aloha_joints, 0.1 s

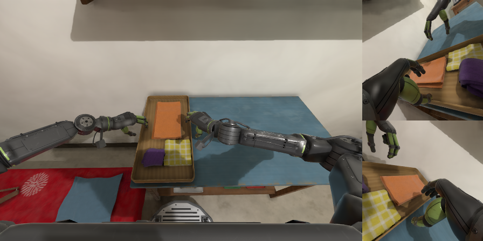R joints 57 45 -85 118 12 -45 62, 467 -50 891, 28 19 -94, 77 53 34, 70, tips 15 4 125, 21 89 126, 4 89 125, -12 90 121, -28 91 109. L joints 50 66 -76 101 123 -23 -62, 468 203 873, 19 -32 -93, -49 79 -37, 55, tips 15 -12 125, 24 -82 125, 6 -82 125, -10 -40 66, -22 -39 59. Torso joints 448. Base. Head 0 51. Camera 98 1 1411, 62 0 -78, 0 -100 0
[0.880, 1.152, -1.324, 1.760, 2.150, -0.406, -1.090, 0.58, 0.015, -0.012, 0.125, 0.024, -0.082, 0.125, 0.006, -0.082, 0.125, -0.010, -0.040, 0.066, -0.022, -0.039, 0.059, 0.991, 0.791, -1.489, 2.067, 0.218, -0.792, 1.077, 0.73, 0.015, 0.004, 0.125, 0.021, 0.089, 0.126, 0.004, 0.089, 0.125, -0.012, 0.090, 0.121, -0.028, 0.091, 0.109, 0.448, 0.000, 0.000, 0.000, 0.002, 0.899]

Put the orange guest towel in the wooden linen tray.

[0.895, 1.053, -1.308, 1.649, 2.200, -0.537, -1.211, 0.56, 0.015, -0.014, 0.125, 0.024, -0.080, 0.125, 0.006, -0.081, 0.125, -0.010, -0.040, 0.066, -0.021, -0.039, 0.059, 0.984, 0.790, -1.489, 2.063, 0.210, -0.788, 1.079, 0.74, 0.015, 0.004, 0.125, 0.021, 0.089, 0.126, 0.004, 0.090, 0.125, -0.012, 0.090, 0.121, -0.028, 0.091, 0.109, 0.451, 0.000, 0.000, 0.000, 0.002, 0.897]
